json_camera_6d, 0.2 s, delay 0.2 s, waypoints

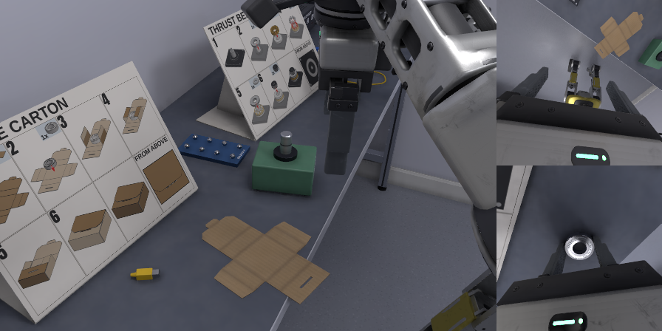R 285 -196 1396, -1 82 57, 96 -15 23, 51. L 92 -37 523, 0 82 57, 12 -57 81, 110. Base. Camera 658, 0 -82 -57
{"right": {"position": [0.285, -0.196, 1.396], "rotation": [-0.273, -0.553, 0.787, 0.962, -0.152, 0.226], "gripper": 0.051}, "left": {"position": [0.092, -0.037, 0.523], "rotation": [-0.992, -0.072, 0.099, 0.122, -0.569, 0.813], "gripper": 0.110}, "base": [0.000, 0.000, 0.000]}

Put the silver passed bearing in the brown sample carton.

{"right": {"position": [0.282, -0.234, 1.361], "rotation": [-0.273, -0.553, 0.787, 0.962, -0.152, 0.226], "gripper": 0.038}, "left": {"position": [0.093, -0.037, 0.523], "rotation": [-0.992, -0.072, 0.099, 0.122, -0.569, 0.813], "gripper": 0.110}, "base": [0.000, 0.000, 0.000]}
